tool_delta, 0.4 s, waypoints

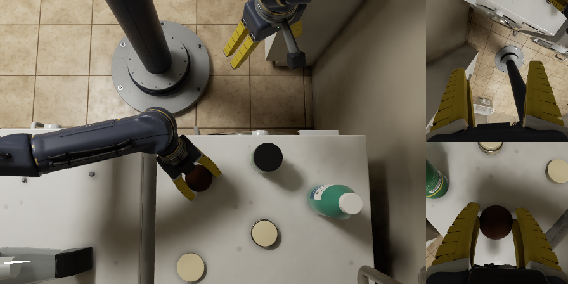R -32 888 7, 41 78 -46, -75 0 -67, 69. L 99 648 286, 0 100 0, -88 0 -47, 110. Camera 934, 0 99 13, 100 0 0

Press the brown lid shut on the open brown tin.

R498499499500500500492 L500500500500500500501
